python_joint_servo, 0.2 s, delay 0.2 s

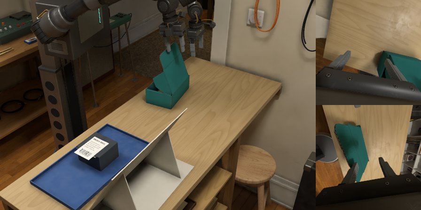R joints 126 -2 -120 76 -66 32 81, 600 -33 1125, 19 0 -98, 98 -4 19, 60. L joints 116 15 -125 81 -63 24 -27, 630 190 1026, 11 -1 -99, -4 -100 0, 100. Torso joints 734. Base. Camera 1173 -1489 1879, -34 75 -56, 91 41 -1
right.servo_j([2.199, -0.043, -2.088, 1.328, -1.156, 0.553, 1.407])
right.gripper.move(0.060)
left.servo_j([2.027, 0.269, -2.189, 1.409, -1.098, 0.413, -0.472])
left.gripper.move(0.100)
torso.move(0.734)
base.move(0.000, 0.000, 0.000)

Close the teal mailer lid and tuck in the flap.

right.servo_j([2.202, -0.008, -2.041, 1.449, -1.162, 0.482, 1.496])
right.gripper.move(0.071)
left.servo_j([2.026, 0.267, -2.189, 1.408, -1.098, 0.412, -0.471])
